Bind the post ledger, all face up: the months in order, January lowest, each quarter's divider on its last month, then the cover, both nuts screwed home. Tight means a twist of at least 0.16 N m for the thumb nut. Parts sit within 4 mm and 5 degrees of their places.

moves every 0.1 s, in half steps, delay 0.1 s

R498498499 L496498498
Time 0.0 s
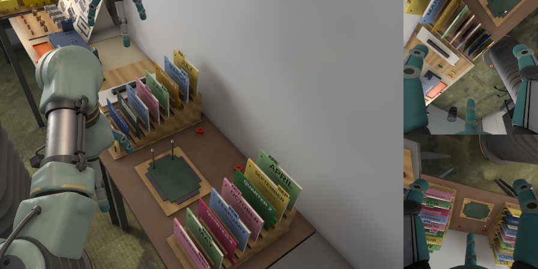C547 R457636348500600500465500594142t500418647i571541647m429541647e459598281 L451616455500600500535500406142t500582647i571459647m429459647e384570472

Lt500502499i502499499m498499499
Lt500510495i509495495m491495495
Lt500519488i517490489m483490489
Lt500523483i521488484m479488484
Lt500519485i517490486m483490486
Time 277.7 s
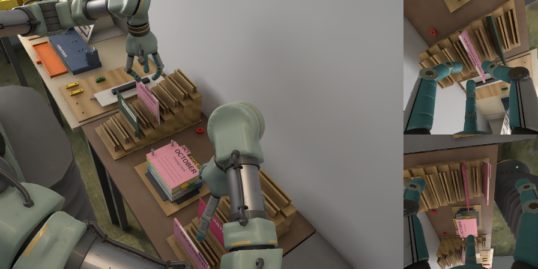C547 R520654343500600500400500500142t500415645i573543645m427542645e519615276 L466658459506600504422507438036t500529647i521488647m479488647e396621469

L477546542503508499500t500497500i499501500m501501500
L487540522t500494498i493504497m506504497
Lt500486495i486508492m513508493
L497512501t500501500i501499500m499499500
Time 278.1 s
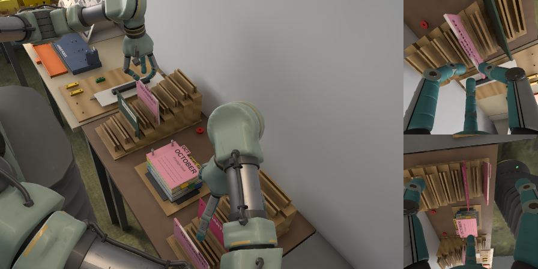C547 R520654344500600500400500500142t500415645i573543645m427542645e519615276 L462666468507600504418508443021t500522645i514492645m485492644e390628468

Lt500503502i507496503m493496503
hold
hold
L498512499
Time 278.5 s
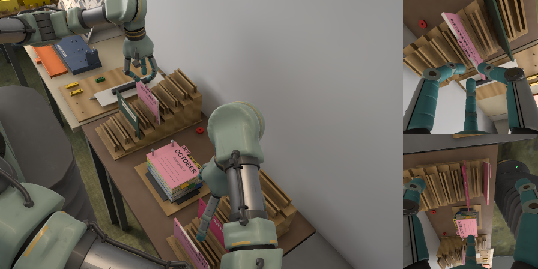C547 R520654343500600500400500500142t500415645i573543645m427542645e519615276 L462667468507600505418509443026t500522646i517490646m482490646e390629468

L498526499e504530482
L498542499
L498548499
L498546499
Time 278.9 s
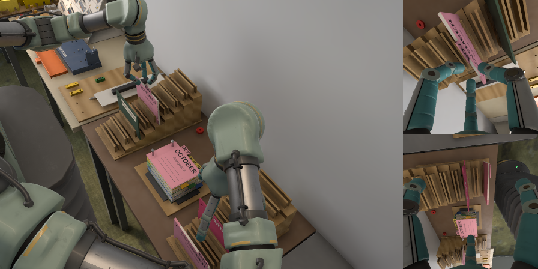C547 R520654343500600500400500500142t500415645i573543645m427542645e519614276 L462671468507600505418509443027t500522646i518490646m481489646e390632466

L498536499
L498522499
hold
hold
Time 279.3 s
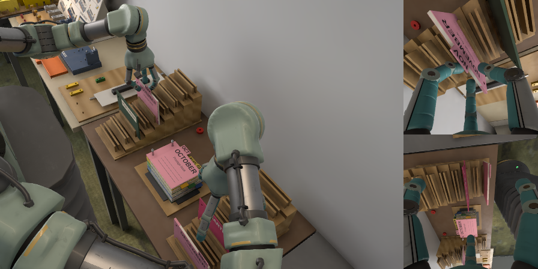C547 R520654343500600500400500500142t500415645i573543645m427542645e519615276 L462677468507600505418508443027t500522646i518490646m481489646e390637463

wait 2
R497498501 Lt500496500i496502500m503502500
hold
R496498503 Lt500496500m504502500
Lt500496500i496502500m504502500
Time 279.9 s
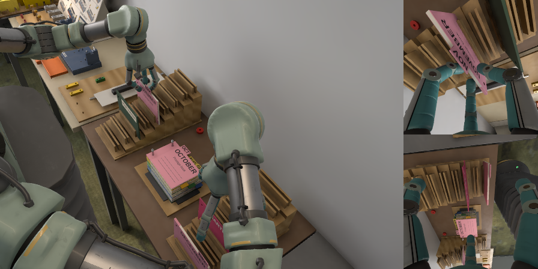C547 R520654344500600500400500500142t500415645i573543645m427542645e519615276 L462677468507600505418509443022t500520646i516491646m483490646e390637463

R496496503 Lt500496500i496502500
R496496503 Lt500496500i496502500m504502500
R494496504 Lt500496500i496502500m504502500
Lt500496500i496502500
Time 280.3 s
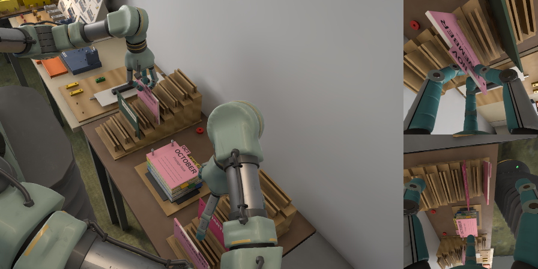C547 R520654344500600500400500500142t500415645i573543645m427542645e519615276 L462677468507600505418509443013t500515646i512493646m487492646e390637463

R495498502 Lt500500501i496503500m504502500
R496498503 Lt500501500i496503500m504503500
R496498503 Li495504500m504503500
R496498503 Li495504499m505503500
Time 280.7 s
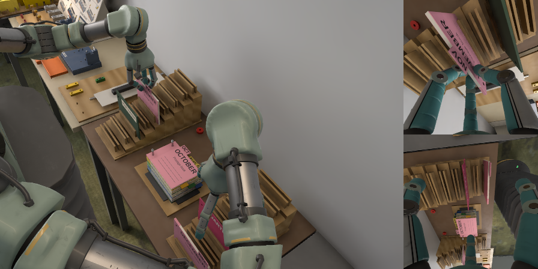C547 R520654345500600500400500500142t500415645i573543645m427542645e519614277 L462677468507600505418509443009t500514647i509494647m490494647e390637463

R496498504500498500500 Lm505503499
R493496505501496498500 L496492498t500493497i492505495m507504496
R486494515505490494500 L496476498t500483491i480512485m518511486
R478492527512482488500 L499454497t500475485i471517474m528516475
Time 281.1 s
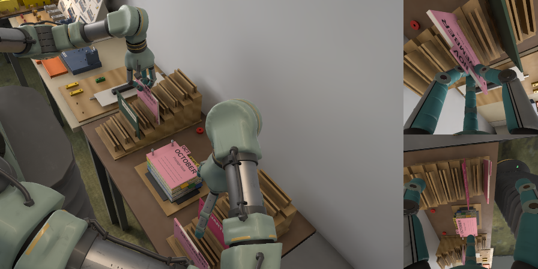C547 R519654345500600500400500500142t500415645i573543645m427542645e519615278 L462677468507600505419509443004t500515647i506496648m493496647e389637463

R461488548522468482500 L505418489t500474484i469518471m529517473e521446526
R449486566530454475500 L513388478e532422534
R438482581535444470500 L524364461498500499500e547398537
R433482590538440468500 L535354444497498501500e562384533
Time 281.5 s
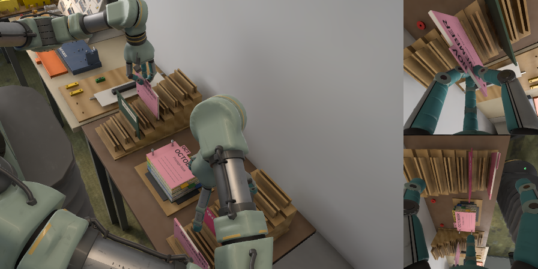C547 R516653350505600507401506490142t500415645i573543645m427542645e519618280 L462670468507600505418509443000t500513646i505497646m495497646e391631467

R430482595541438467500 L545370422490488502500e572386522
R430482597541438467500e454610575 L551396402481476502500e577404507
R429482599542438465500 L552436387470460503500e573438492
R429480599542438465500 L550468382461448503500e563474482
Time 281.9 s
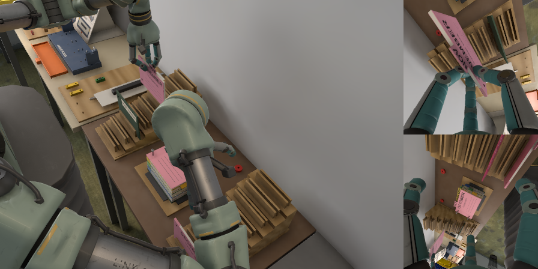C547 R507651364516594530411527463142t500415645i573543645m427542645e515631289 L468650459507600503420508441000t500512646i505497646m495497646e400614471

R428482600542438465500 L543496392455440505500
R428482600541438467500 L533510407453436504500
R431486602541440467500 L520518427451434505500
R437492600540442469500e341622586 L513522442451432505500
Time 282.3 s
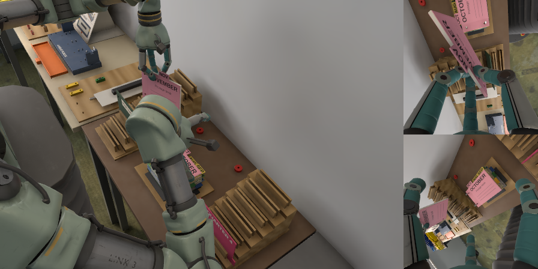C547 R496648382517580557437554444142t500415645i573543645m427542645e502650302 L476645440507598483442490419000t500512646i505497646m495497646e408611469

R452506597537448469500e336608575 L509526451449432504500e473562491
R465520592532454471500e346586558 L507526454452432503500e465568489
R481534587528460476500e371562539 L506524456453436504500e462570488
R492542579524466478500 L504522460459444502500
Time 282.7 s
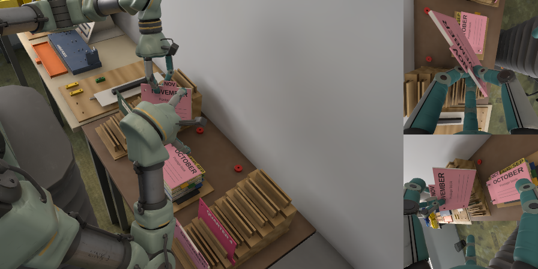C547 R487648398508565575464572441142t500415645i573543645m427542645e480667314 L478649431514591462473467410000t500512646i505497646m495497646e405618468

R499540564520474483500 L504516469468456502500
R501532547515482487500 L503510477478470500500
R500518527509490491500
hold
